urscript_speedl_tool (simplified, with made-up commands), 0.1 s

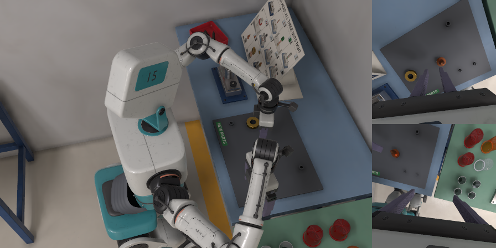R 173 1252 631, 0 100 0, 32 0 -95, 128. L 227 1336 918, -1 100 0, -13 0 -99, 36. Base. Camera 1425, -4 81 59, 100 4 0

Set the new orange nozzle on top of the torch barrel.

right: speedl(in_tool([0.000, 0.000, 0.000, 0.00, 0.00, 0.00]), a=5)
right: rq_move(0)
left: speedl(in_tool([0.028, 0.095, 0.056, 0.05, 0.05, -1.07]), a=5)
left: rq_move(183)
set_base([0.000, 0.000, 0.00])
